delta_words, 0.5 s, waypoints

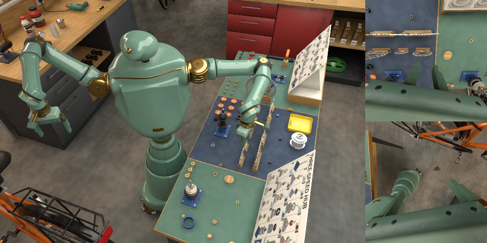R -613 874 790, 0 100 0, -99 0 -13, 110. L 220 1088 862, 0 100 0, -59 0 -81, 30. Base. Camera 2143, -6 73 68, 100 8 0

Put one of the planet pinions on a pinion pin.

R right 0 tipaway 0 L right 111 up 17 away 71 ccw 6 B500500500
